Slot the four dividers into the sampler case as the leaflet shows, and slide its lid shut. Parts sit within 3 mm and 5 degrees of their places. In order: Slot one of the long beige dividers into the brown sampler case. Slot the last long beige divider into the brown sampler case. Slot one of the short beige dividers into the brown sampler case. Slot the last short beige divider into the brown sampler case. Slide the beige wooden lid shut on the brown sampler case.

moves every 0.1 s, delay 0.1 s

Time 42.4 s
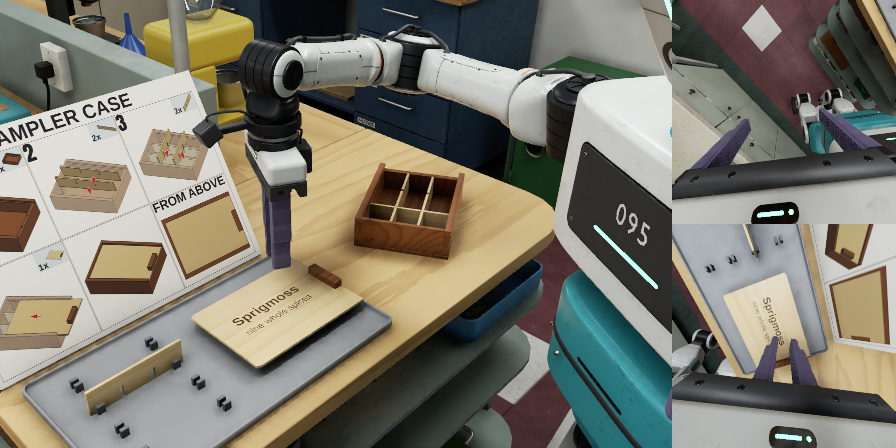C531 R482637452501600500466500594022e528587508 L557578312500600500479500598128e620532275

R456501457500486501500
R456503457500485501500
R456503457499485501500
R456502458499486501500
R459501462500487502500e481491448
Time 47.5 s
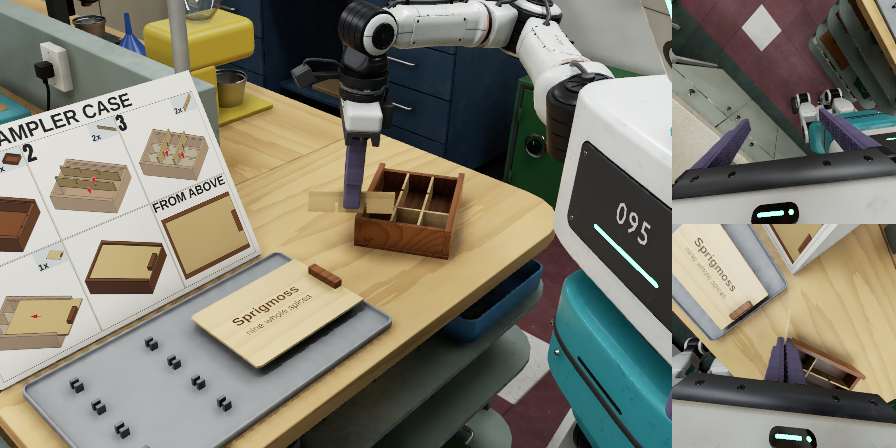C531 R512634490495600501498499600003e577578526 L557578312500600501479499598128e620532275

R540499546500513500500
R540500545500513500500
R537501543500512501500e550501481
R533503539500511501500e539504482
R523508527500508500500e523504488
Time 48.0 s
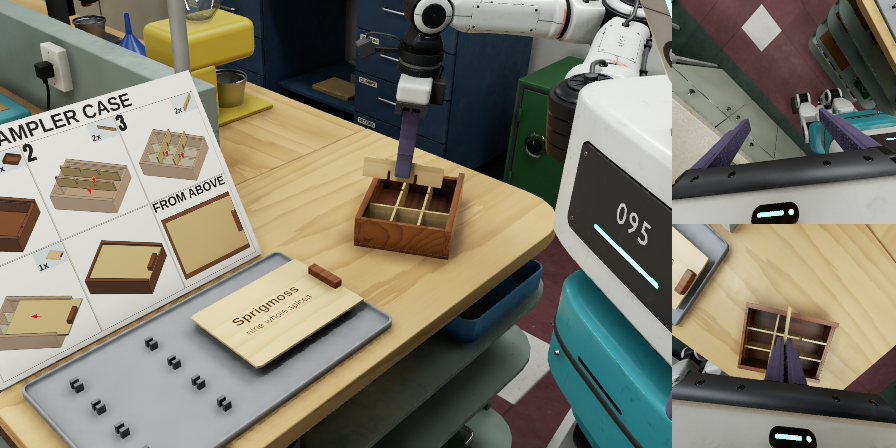C531 R533634514493600501522501598003e611575518 L557578312500600501479499598128e620532275

R512512514e510502494
R504511506
R502507502
hold
R500501500500501500500
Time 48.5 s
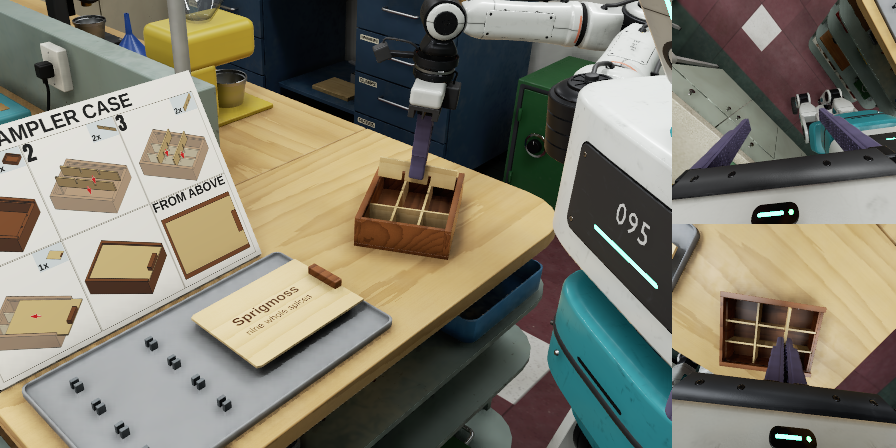C531 R538639520493600501526501596003e618576514 L557578312500600501479499598128e620532275

R499500500
R499500500500500500500
hold
R498501500
R497503501
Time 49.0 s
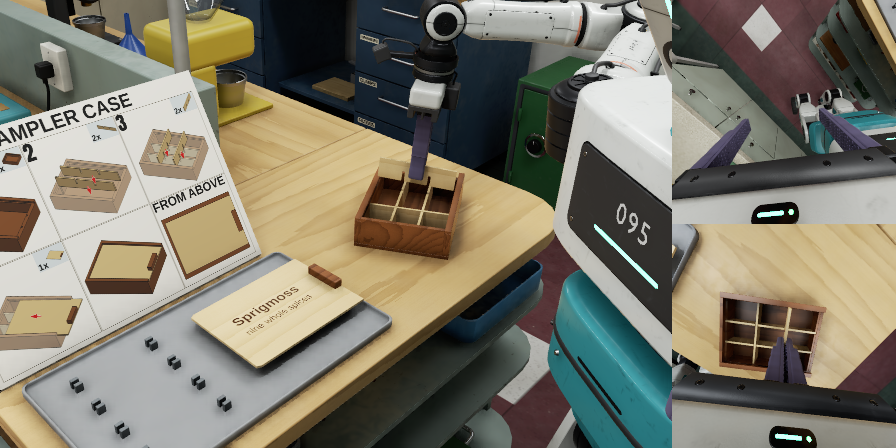C531 R538639520493600501527501596003e618576514 L557578312500600501479499598128e620532275

R498504501
R500503500
R502502499
R503502499
R502502499500499498500
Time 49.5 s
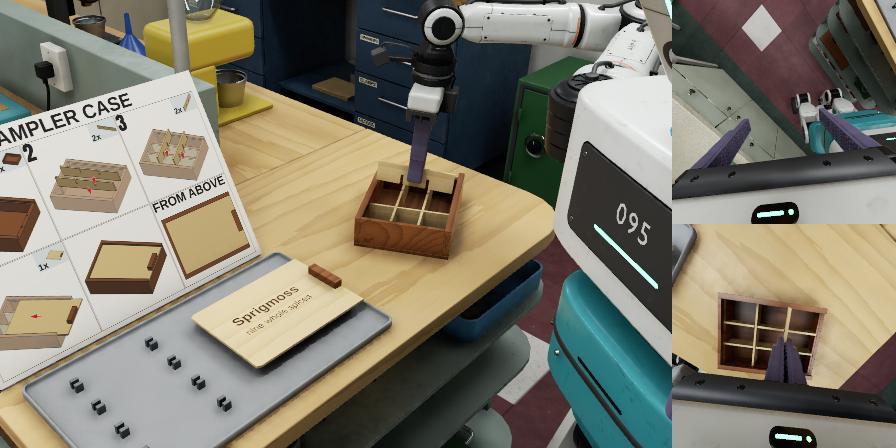C531 R538641520493600501527500596003e617576514 L557578312500600501479499598128e620532275

R501503499499499496500
R500504500499500495500
R500504501499500496500
R500504501
R500503500
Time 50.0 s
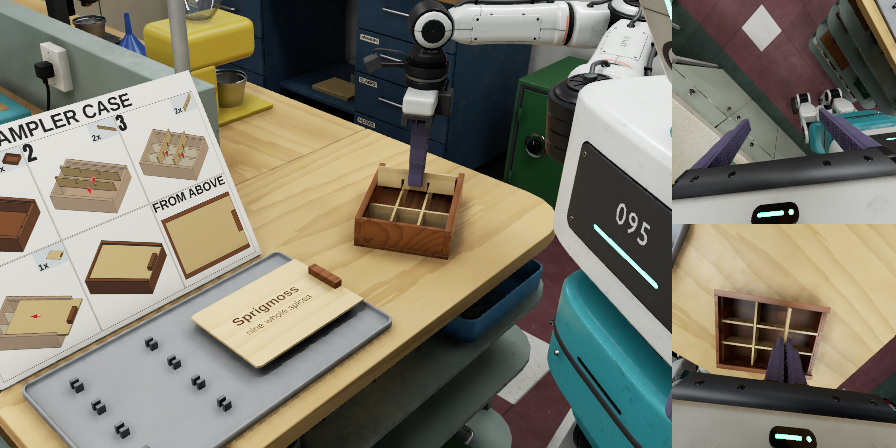C531 R538643520500600500526500597003e614575516 L557578312500600501479499598128e620532275

R499502500
R498501500
R498500500
R498500501
R498502501
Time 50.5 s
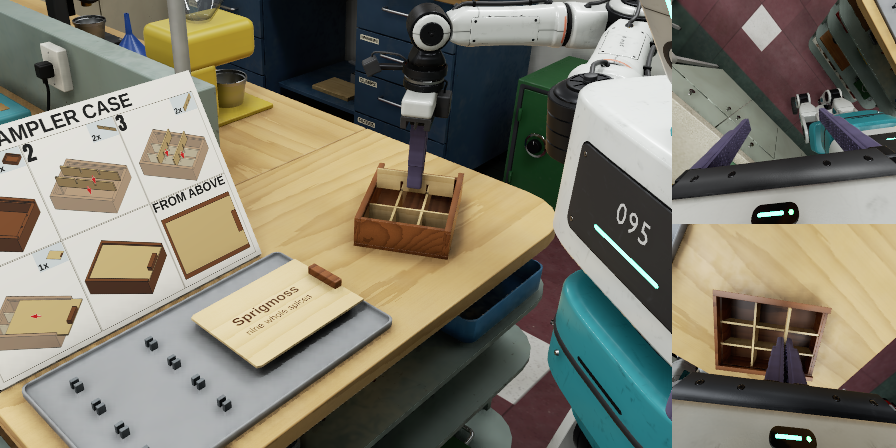C531 R538643520500600500526500597003e613575517 L557578312500600501479499598128e620532275

R499504500
R500505500
R501505500
R501504500
R501504499
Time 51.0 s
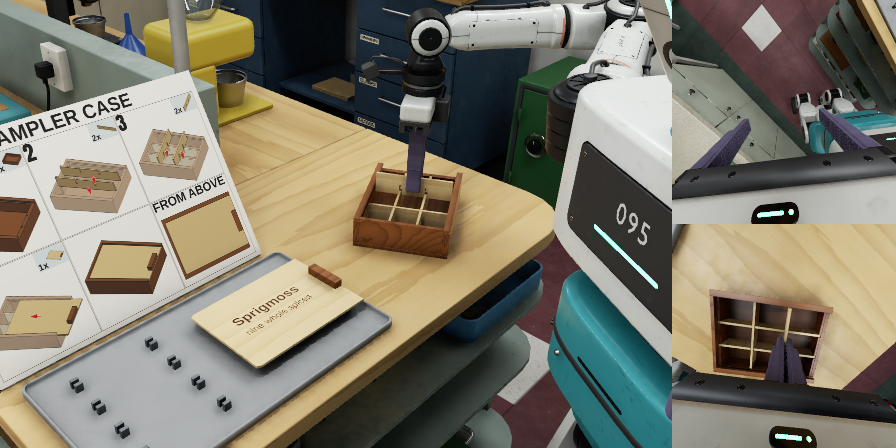C531 R537646520500600500526500597003e613575517 L557578312500600501479499598128e620532275

R501505500
R501505500
R501504501
R500502502
R500501503
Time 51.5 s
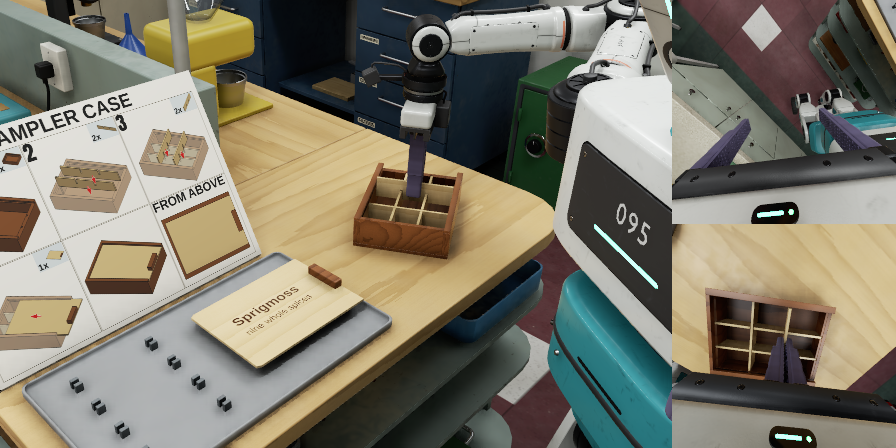C531 R538648521500600500526500597003e613575517 L557578312500600501479499598128e620532275

R500501502
R500502502
R501503502
hold
hold
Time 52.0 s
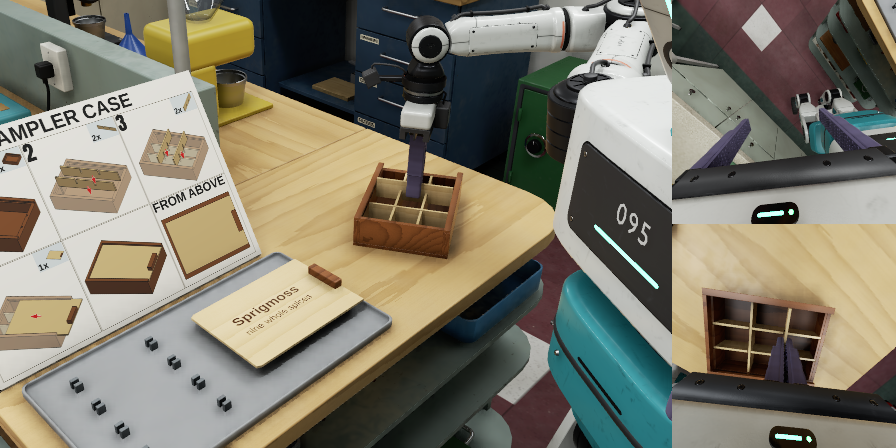C531 R538649521499600500526500597003e613575517 L557578311500600501479499598128e620532275

R500501500
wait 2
R500505500
R500509500
R500509500
R500506500500500500514
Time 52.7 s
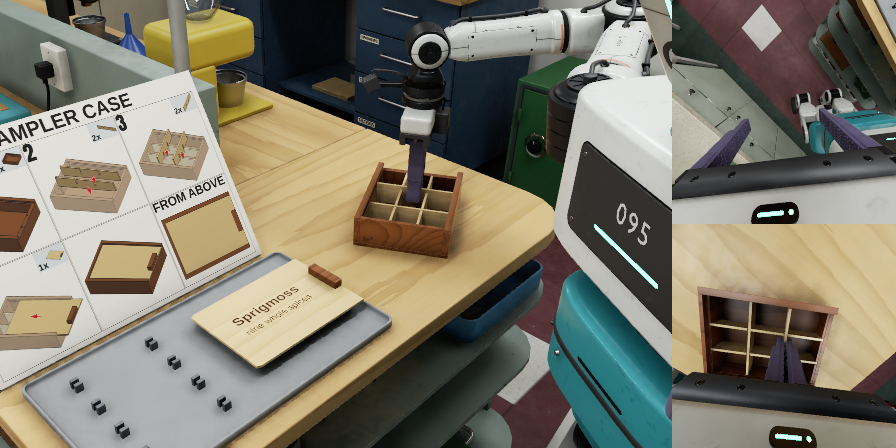C531 R538651521500600500526500597003e613576517 L557578312500600501479499598128e620532275

R500503500500500500511e498505501
Re500504500
hold
hold
R499500501
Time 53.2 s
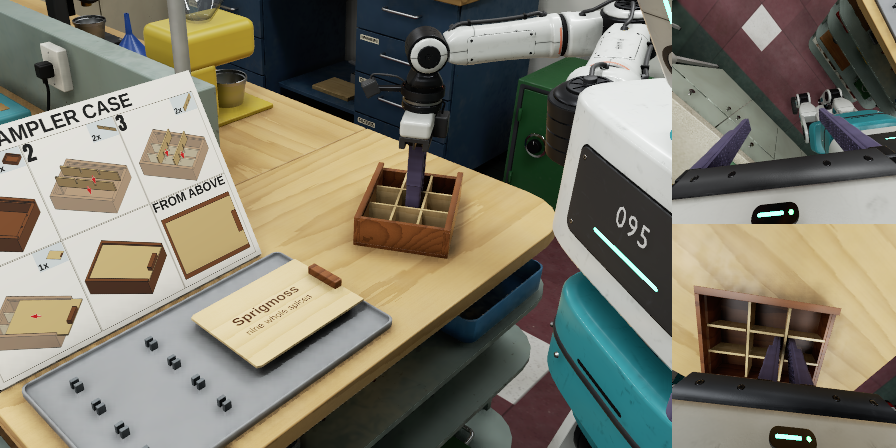C531 R538653521500600500526500597014e613577517 L557578311500600501479499598128e620532275

hold
hold
R500491500
R500481500
R499468499
R497460496500501499518e496496502
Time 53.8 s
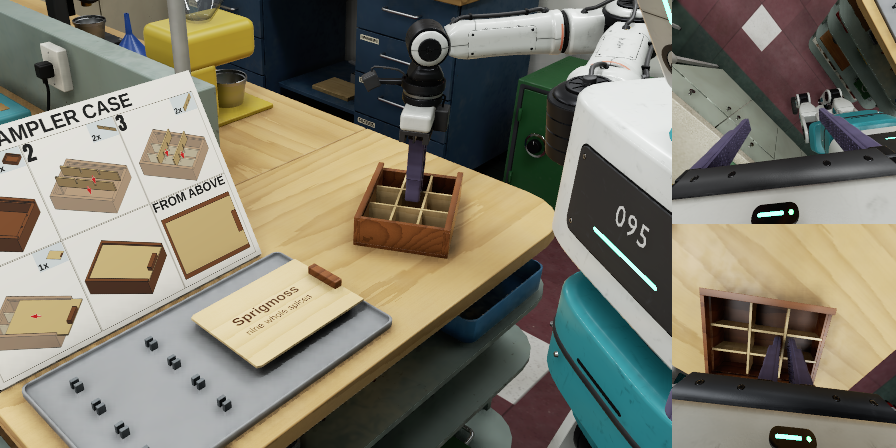C531 R538647521500600500526500597014e613575516 L557578312500600501479499598128e620532275

R491468486500504499500
R483482474500507500500
R475494463500509500500
R470501455499511499500
R468504451499512499500
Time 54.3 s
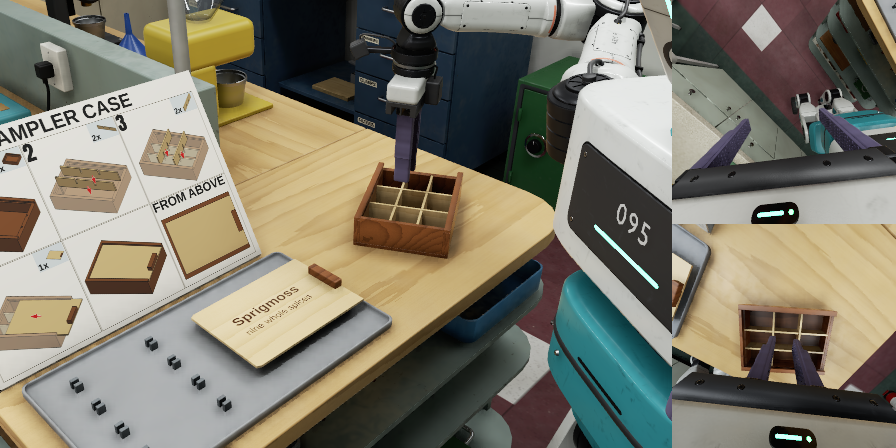C531 R531635511500600501535500594032e606574520 L557578312500600501479499598128e620532275

R469504449499513500500e448507512
R469504449500513501500e442511508
R468503449500512501500
R468504449499512500500
R469505451499512500500
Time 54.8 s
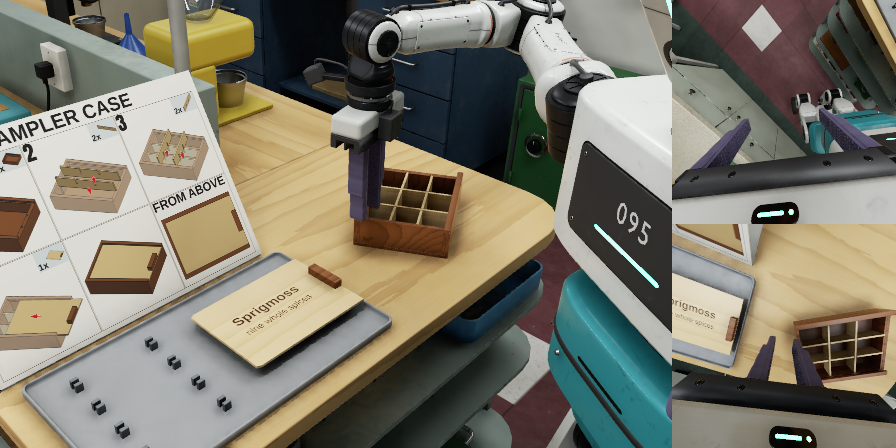C531 R513637484501600501556499583032e575577526 L557578312500600500479500598128e620532275

R473505456499511500500
R478505462499510500500
R486507477500506501500
R494510491500502501500
R499507498
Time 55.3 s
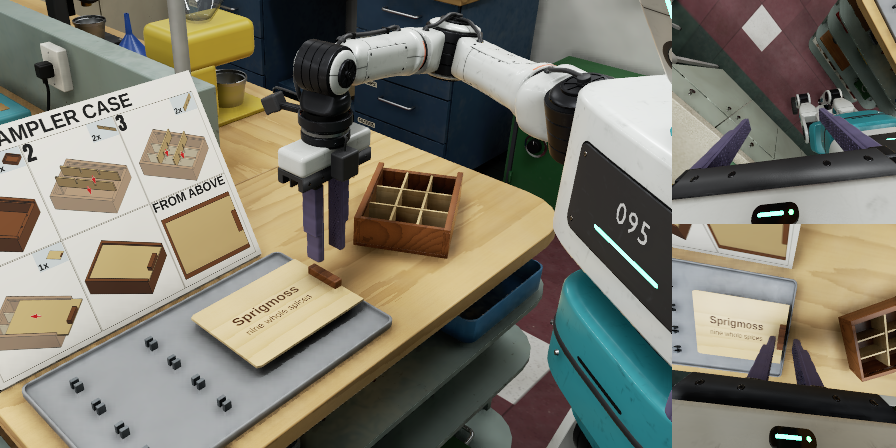C531 R500641462501600500570499571032e546585519 L557578311500600501479499598128e620532275

hold
hold
R500507500
R501514500499500501500
R501518500
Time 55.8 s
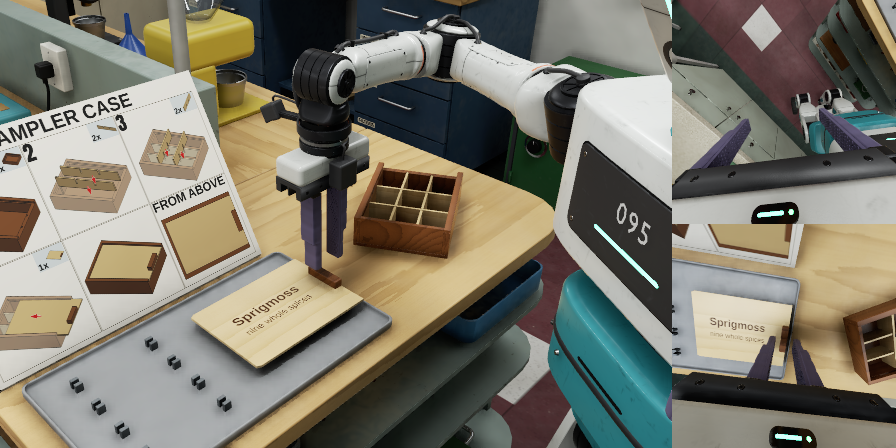C531 R500643462501600500570499571032e547585520 L557578311500600501479499598128e620532275

R501517500
R500513500
R500507500
R500503500
hold
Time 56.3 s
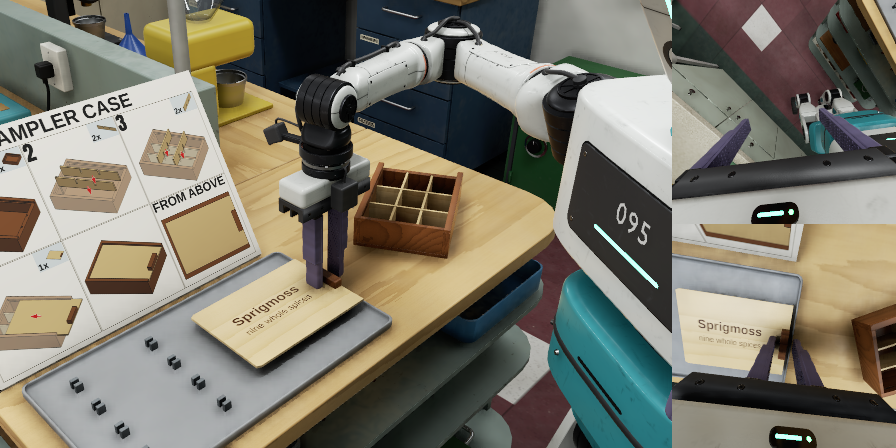C531 R500651462500600499570501571032e548586520 L557578312500600501479499598128e620532275

hold
R500501501500500500468
hold
hold
hold
hold
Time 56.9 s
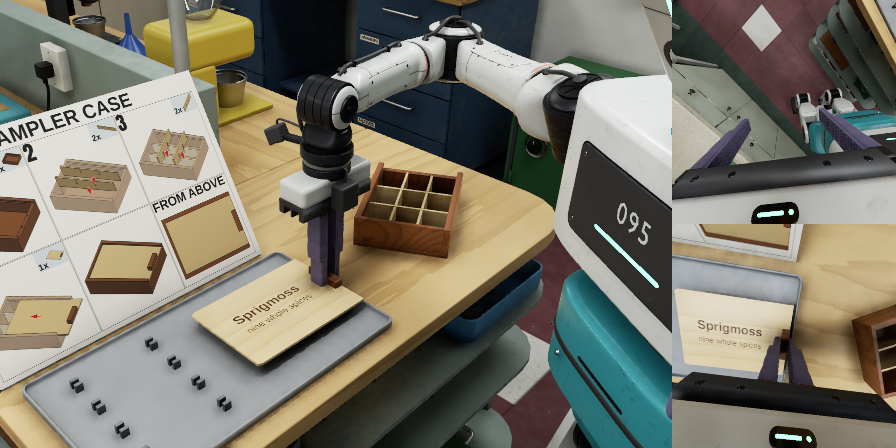C531 R500651462500600499570501571013e549586520 L557578312500600501479499598128e620532275

hold
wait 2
R500492499
R501483500
R503475505
R507472513500499500500
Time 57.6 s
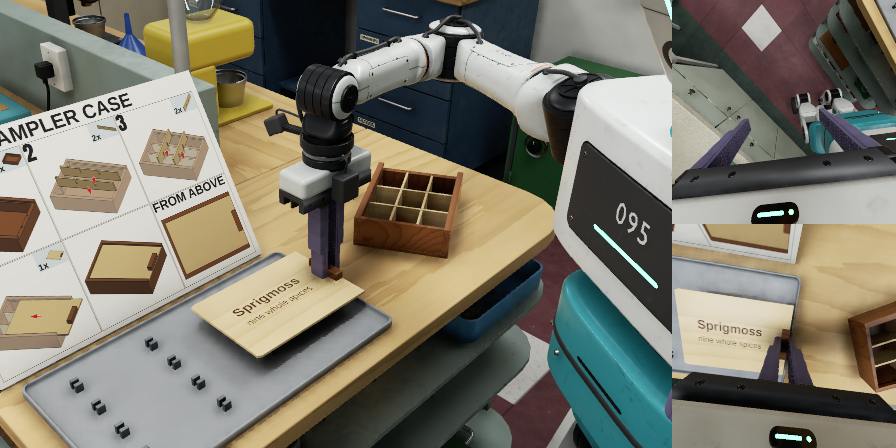C531 R500646463500600499570501571013e548585520 L557578312500600501479499598128e620532275

R513481528500497500500
R518493543500495500500
R522498552500495500500e558484511
R525498554500495500500e561486506
R526498554501495500500
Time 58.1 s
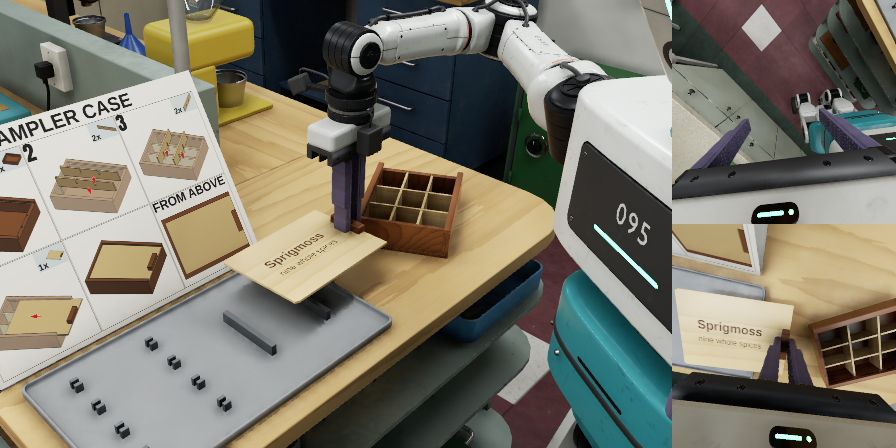C531 R509639483500600499565501576013e568578525 L557578312500600501479499598128e620532275

R526499555501495499500
R525499556501494499500
R525499557501494500500e541495491
R524499556501495500500e535498491
R523499555501495500500e526499492
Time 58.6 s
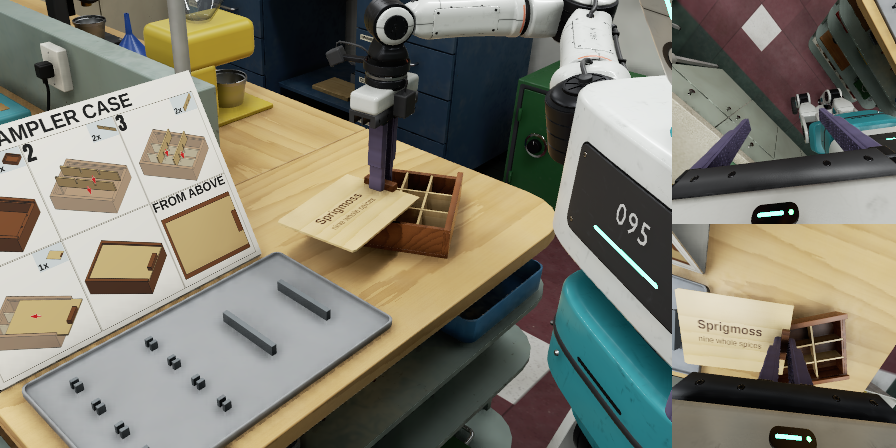C531 R524638513500600499557501582013e597573523 L557578312500600501479499598128e620532275

R523499554501494500500
R524499554501494500500
R524499555501494500500
R524500556501494499500
R524500557501495499500
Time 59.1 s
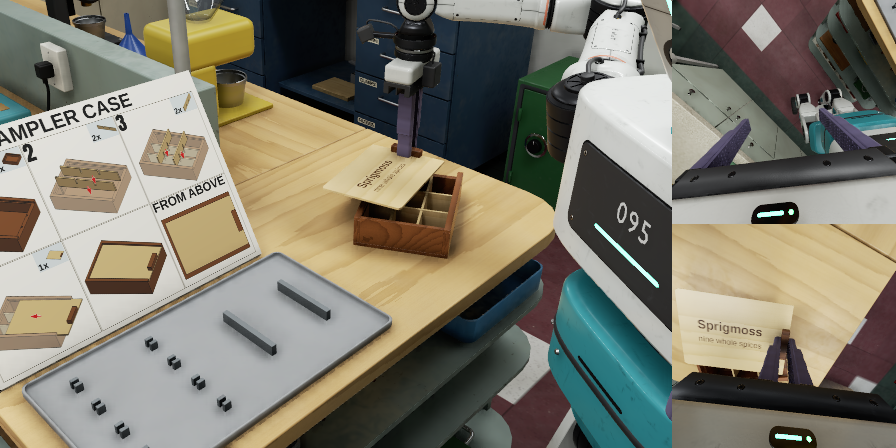C531 R537638543500600499547501588013e608572519 L557578312500600501479499598128e620531274

R523499556501495500500e496503502
R523499555502494500500e493507504
R524499555502494500500e489504505
R523499554501494499500
R522500551501495499500
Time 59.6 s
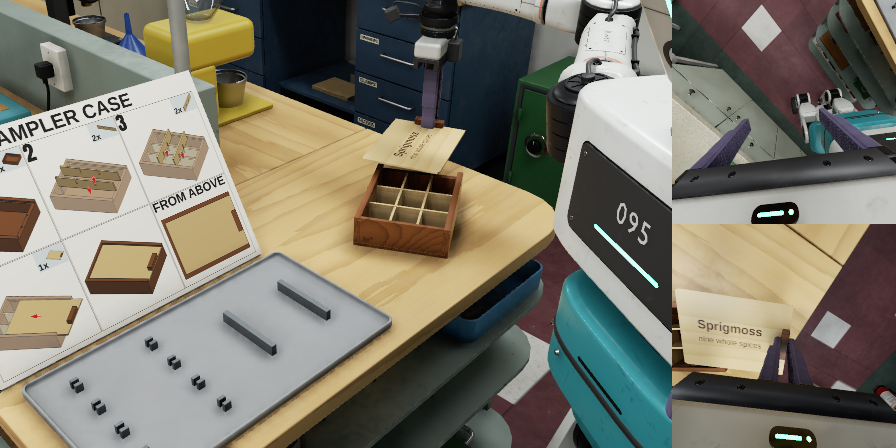C531 R551638573500600499538501593013e605574520 L557578312500600501479499598128e620532275

R516502539502496500500
R511505525
R504507512501499499500
R500507503
hold
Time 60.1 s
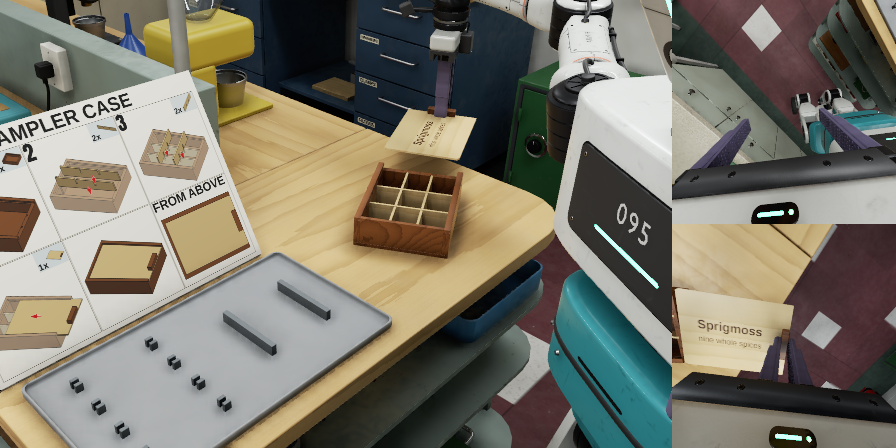C531 R558640588501600500533499594013e596575523 L557578312500600501479499598128e620532275

hold
hold
R497502494500500501500
R494505488499499501500
R495505486
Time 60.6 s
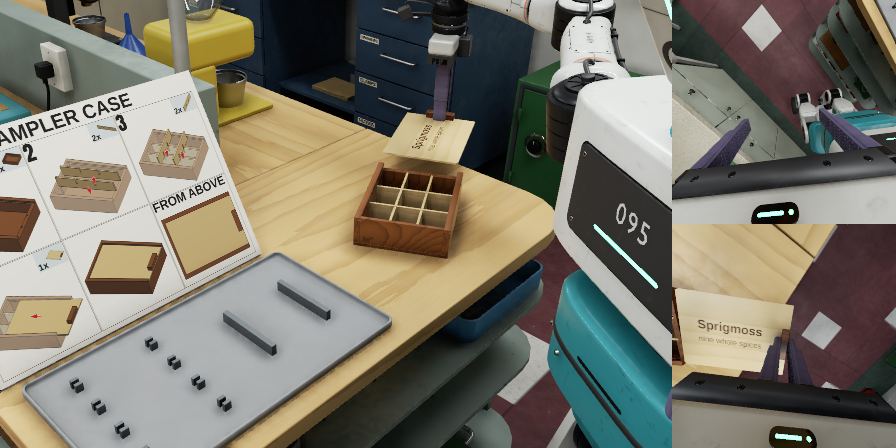C531 R557642587501600501533499594013e597576523 L557578312500600501479499598128e620532275

R496505487
R498506490
R498505494
R499504497
R500503498
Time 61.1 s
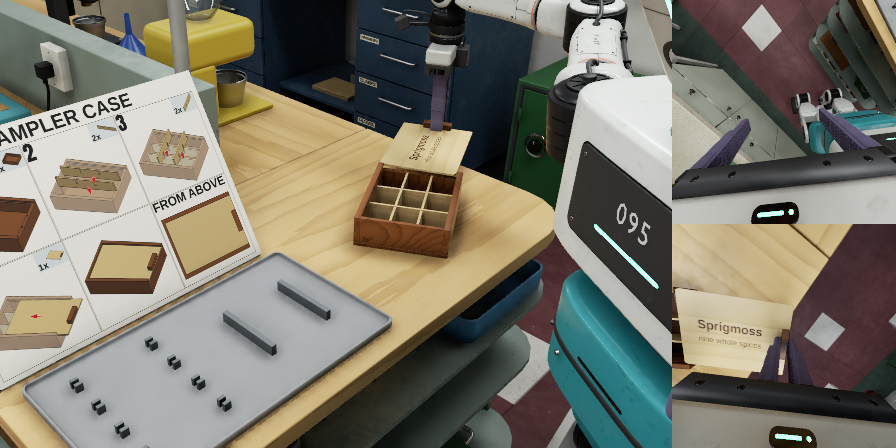C531 R555644582500600500533500595013e601576522 L557578312500600501479499598128e620532275

R503501499
R504500499
R503500497
R500500495500499500500
R494500495500497500500
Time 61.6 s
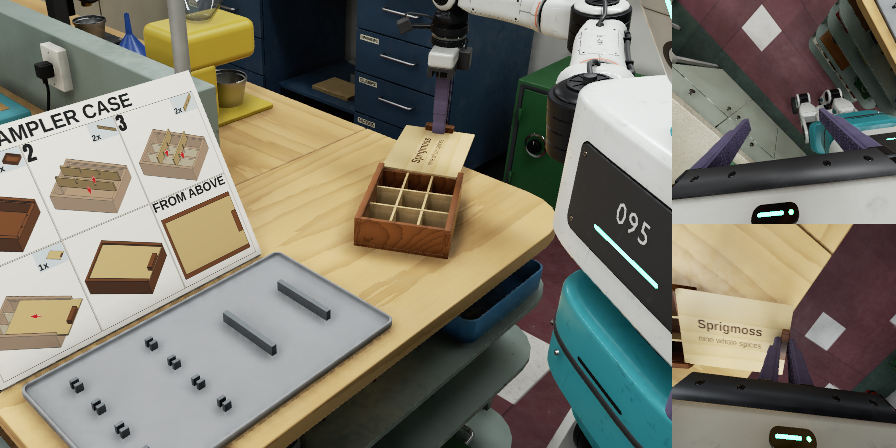C531 R557645580500600500532500595013e603577521 L557578312500600501479499598128e620532275

R491499495499495500500
R491500493499496500500
R493500491500497501500
R496500494
hold
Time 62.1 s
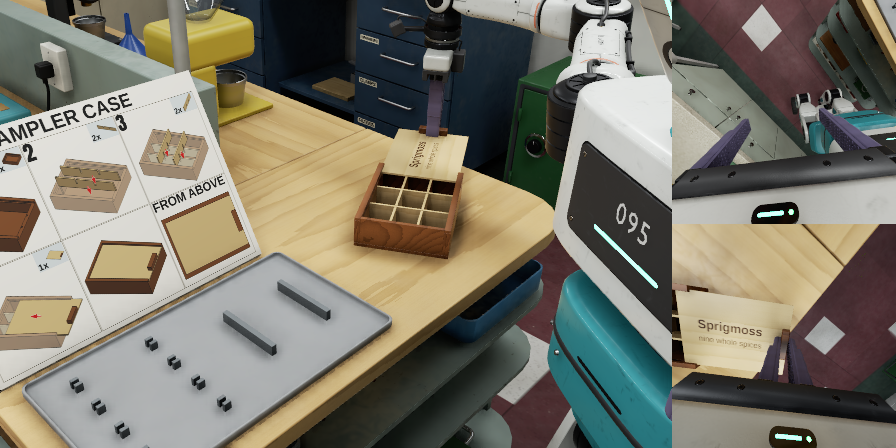C531 R553645577500600500526500597013e603576521 L557578312500600501479499598128e620532275

hold
hold
R498500493
R496499486
R494499480
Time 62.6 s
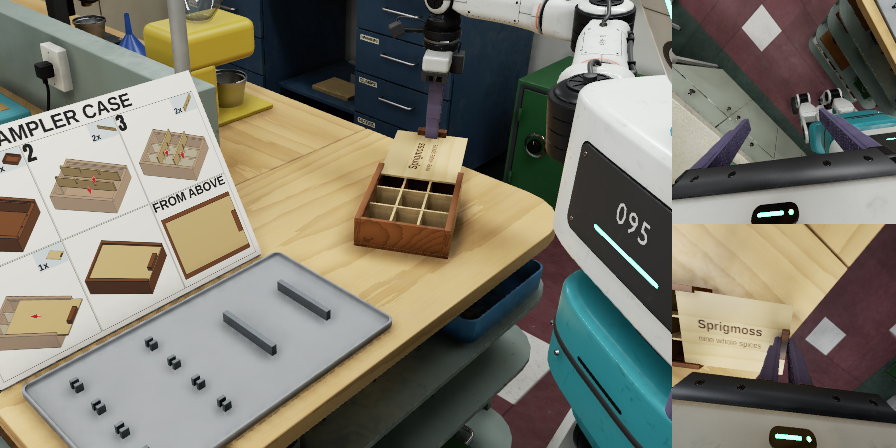C531 R552645575500600500526500597013e604576521 L557578312500600501479499598128e620532275

R493500475500500499514
R493500473499500499505
R493500473
R493499473
R493498472
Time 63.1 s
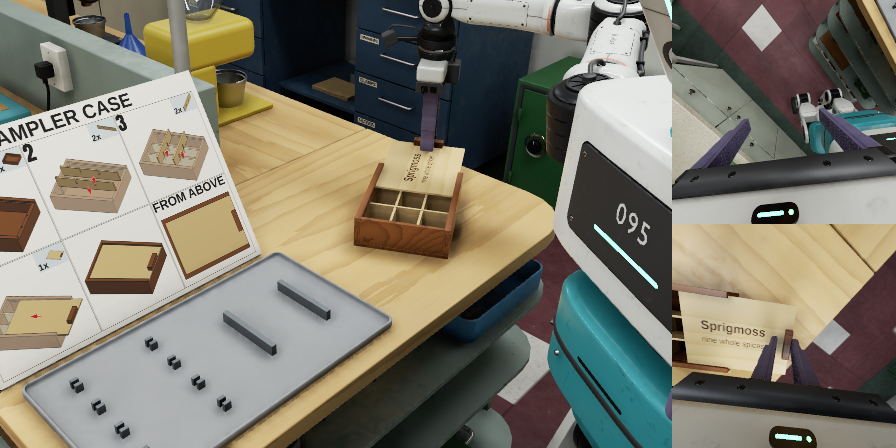C531 R548645561501600500526500597027e610575518 L557578312500600500479499598128e620532275

R493498472
R493499472
R493499472e504501498
R493499472e505503498
R493499472
